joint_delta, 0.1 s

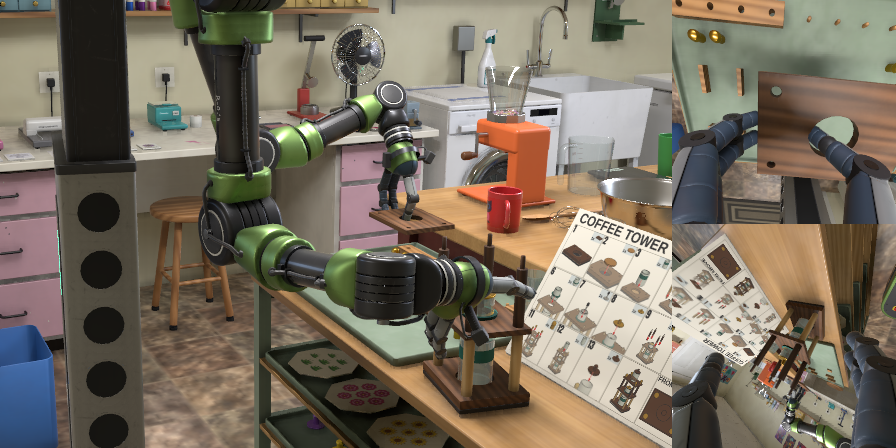R joints 71 -6 104 82 -88 133, 379 -441 226, 57 54 -62, -81 22 -55, 126, tips 0 -75 146, 12 74 147, -12 74 147. L joints 17 12 96 42 -108 97, 527 281 180, 0 1 -100, 17 -99 -1, 47, tips 0 32 145, 12 -32 147, -12 -32 147. Torso joints 710. Base. Camera -198 -1606 725, 28 92 -27, 96 -29 2

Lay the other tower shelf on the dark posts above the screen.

L447491553512487558485t500476492i500520495m500520495
